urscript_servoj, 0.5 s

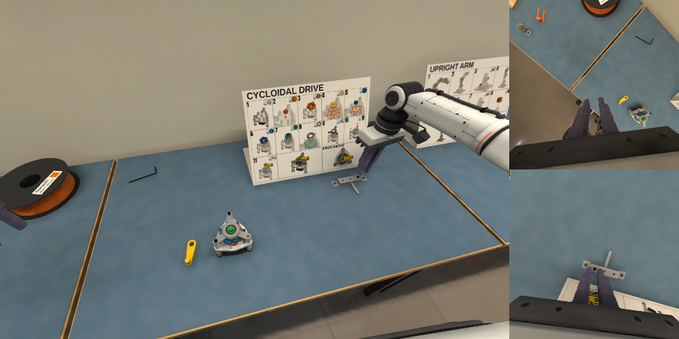R joints 69 47 -73 57 77 -83 -5, 558 -432 56, 0 0 -100, -22 97 0, 15. L joints 109 73 -83 125 -70 107 -70, 330 311 305, 0 0 -100, 82 -58 0, 21. Torso joints 388. Base. Head -9 48. Camera 148 -12 575, 66 -10 -74, -15 -99 0
servoj([1.2003, 0.8205, -1.2805, 0.9888, 1.3524, -1.4486, -0.0790]) # right
rq_move(225) # right
servoj([1.9041, 1.2819, -1.4549, 2.1796, -1.2284, 1.8682, -1.2304]) # left
rq_move(213) # left
set_torso([0.388])
set_base([0.000, 0.000, 0.0000])
set_head([-0.1486, 0.8387])

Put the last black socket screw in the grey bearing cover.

servoj([1.1698, 0.7967, -1.2810, 0.9559, 1.3432, -1.4113, -0.0864]) # right
set_head([-0.1512, 0.8380])
